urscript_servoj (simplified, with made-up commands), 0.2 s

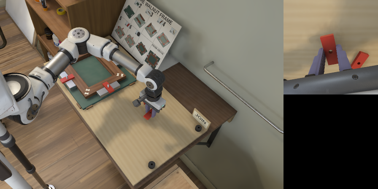R joints -32 97 94 104 84 85 -84, 712 -166 66, 0 0 -100, -22 97 0, 25. Torso joints 687. Base. Camera 260 -658 1028, 39 49 -78, 82 -58 5
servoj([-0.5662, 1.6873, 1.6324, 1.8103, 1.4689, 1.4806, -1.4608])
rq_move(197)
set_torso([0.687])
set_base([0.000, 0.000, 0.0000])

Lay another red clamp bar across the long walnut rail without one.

servoj([-0.5708, 1.6903, 1.6287, 1.8122, 1.4653, 1.4830, -1.4579])
rq_move(218)
set_base([0.000, 0.000, 0.0001])
